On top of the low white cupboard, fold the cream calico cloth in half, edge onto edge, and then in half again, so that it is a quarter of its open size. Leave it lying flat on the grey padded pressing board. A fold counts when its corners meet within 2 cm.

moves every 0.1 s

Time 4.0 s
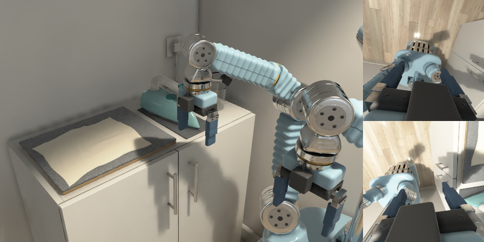C529 R506622449500600500435500576094e575602463 L554622373500600500435500576094e622603363

R501498500500500500460 L501499500
R489498499501504503460
R469499497501510507460
R453500496501514509460
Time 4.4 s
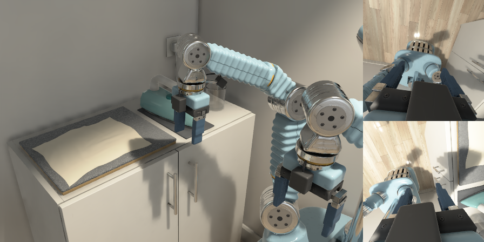C529 R501622448496600501440497580063e571602463 L554622373500600500434500576094e622603363

R449500496501515510464 L501498500
R448501496501516511500
R448502495501516511500
R447503495500516511500
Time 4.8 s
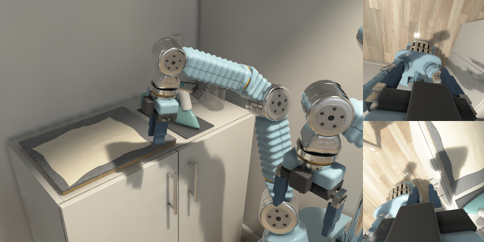C529 R477623446482598506462488592027e556603464 L554622373500600500435500576094e622603363

R447504495499516511500
R446506495498516510500
R446507495497516510500
R445510495497516510500
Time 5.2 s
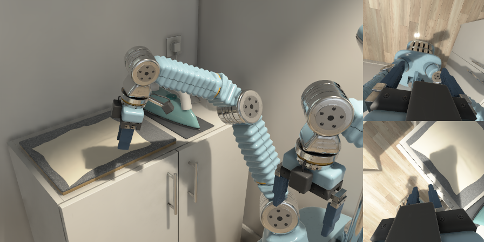C529 R455627445471595508486487598027e538610467 L554622373500600500435500576094e622603363

R446511494497516510500 L502499500
R447514494496516510500
R448516495496516509500
R452518497496515509500
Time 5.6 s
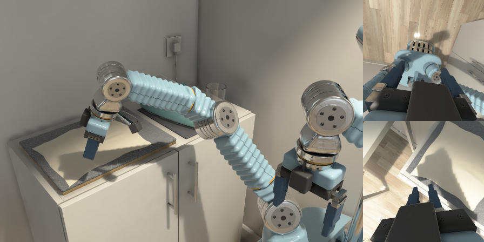C529 R433633443462592511509492599027e521618463 L554622373500600500435500576094e623603363

R456521497495514509500
R464522498495512508500
R474521499496510505500
R484515500497507503500
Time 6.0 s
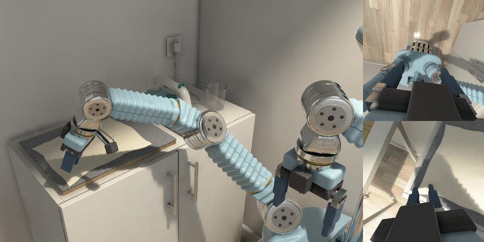C529 R419643442457589512525500597027e513624460 L554622373500600500434500576094e623603363

hold
hold
hold
hold
R501499500
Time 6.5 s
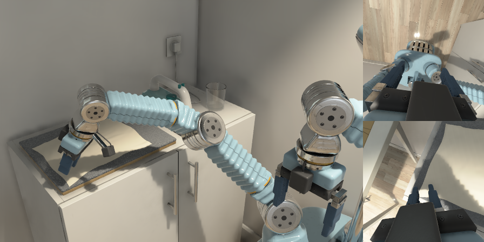C529 R419644442456589512527501596027e513625460 L554622373500600500434500576094e623603363

R501501499
R501508497501500500500
R502515495501499500500
R502516496502499500500
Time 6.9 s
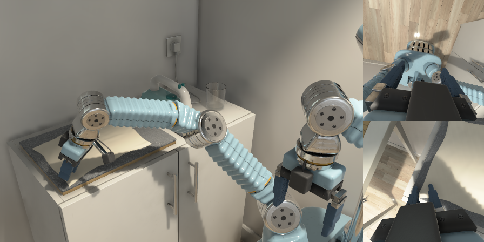C529 R418649441456589512526500596027e514624462 L554622373500600500435500576094e623603363

R502512497
R501508498
R501504500
R501503500
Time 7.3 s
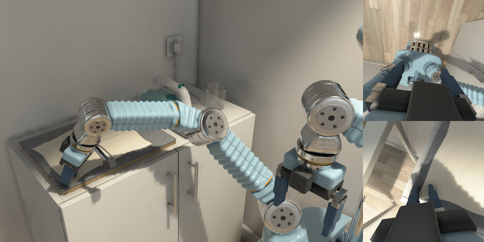C529 R419651441456589513526499597027e515624463 L554622373500600500435500576094e623603363

R501502500
hold
R501501500
R501501501
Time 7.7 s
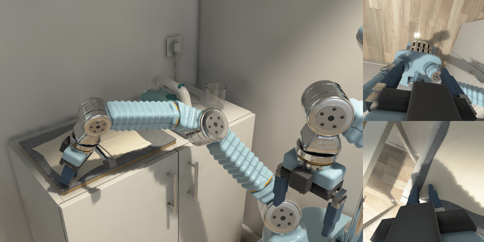C529 R419651441456589513526499597026e515624463 L554622373500600500434500576094e622603363

R502501502500499499496
hold
R502500503501500499494
R502500503
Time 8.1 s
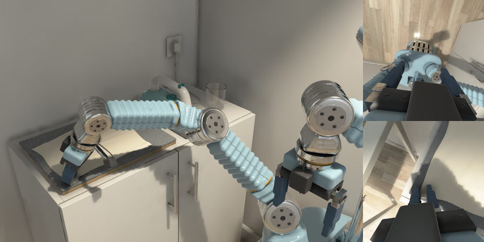C529 R419651441456589512525499597019e515623464 L554622373500600500434500576094e622603363

R501500504501500500497
R501501504
R502501504500500500496
R502500505
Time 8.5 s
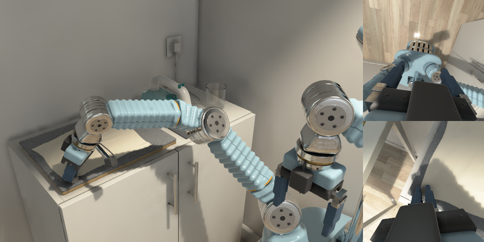C529 R419651442456589512525499597012e516623464 L554622373500600500435500576094e622603363

R502501505501500499494
R502501505501500499494
hold
hold
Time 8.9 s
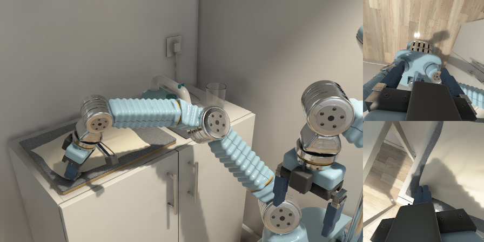C529 R419651444456589513525499597003e516623465 L554622373500600500435500576094e622603363

R501501501500500500495
hold
hold
R503487503498505500500
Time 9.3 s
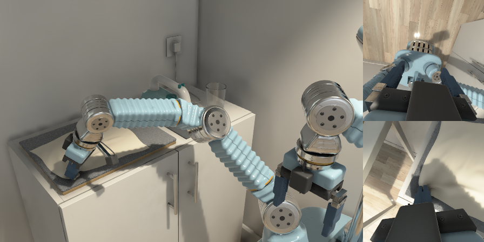C529 R420651444456589513526499597002e516622465 L554622373500600500435500576094e622603363

R505475506495509501500
R510464511492513503500
R514461516491515504500
R519461521490516504500
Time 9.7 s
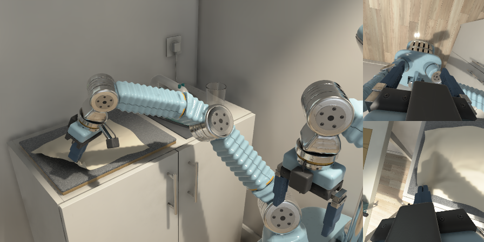C529 R423639448455589511541509591002e518621464 L554622373500600500435500576094e622603363

R523467524490516503500
R528473529490516503500
R530480531490516503500
R532487533490516503500
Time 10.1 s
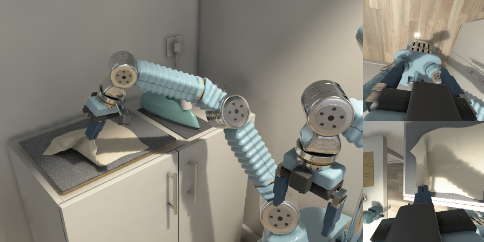C529 R433629459453588509559524577002e530614469 L554622373500600500435500576094e622603363

R533494534490516503500
R534501534490515503500
R534506533490515502500
R533513531489516502500
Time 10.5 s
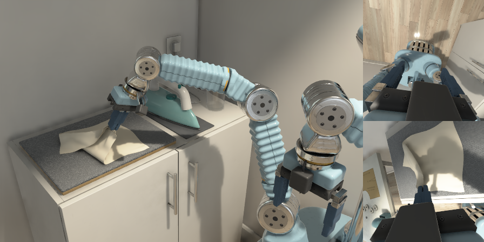C529 R447630474451587507574538555002e550605468 L554622373500600500434500576094e622603363

R531518530489516502500
R529524528489515502500e532492485
R526527524490515502500
R521528519491514502500
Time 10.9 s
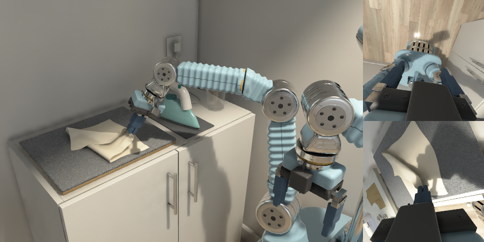C529 R458641485449586505582547532002e564602462 L554622373500600500435500576094e622603363

R515525513493511501500
R509515507496506500500
R504504503
hold
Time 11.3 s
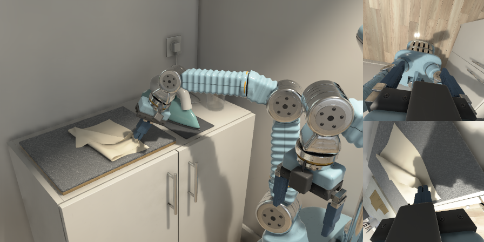C529 R461646488449586504584549523002e567601460 L554622373500600500435500576094e622603363

R501498500
hold
hold
R502497499
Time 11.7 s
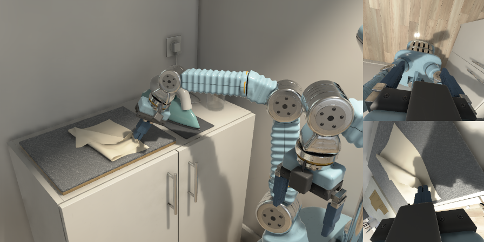C529 R461646488449586504584549523002e567601460 L554622373500600500435500576094e622603363

R503496499
hold
hold
hold
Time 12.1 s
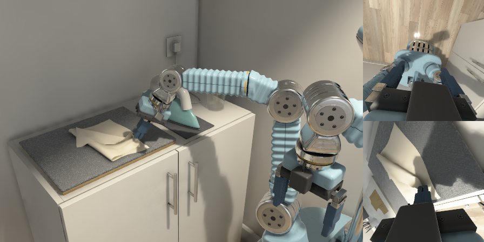C529 R461646488449586504584549523002e567601460 L554622373500600500434500576094e622603363

R505502500499501501500
R508506499
R510509499499500501500
R508509499
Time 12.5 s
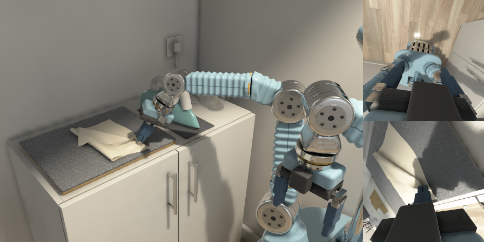C529 R464649487448585504584550522002e570601459 L554622373500600500435500576094e622603363

R503504499
R497497498500500501513
R494493498
R494491498500500500521
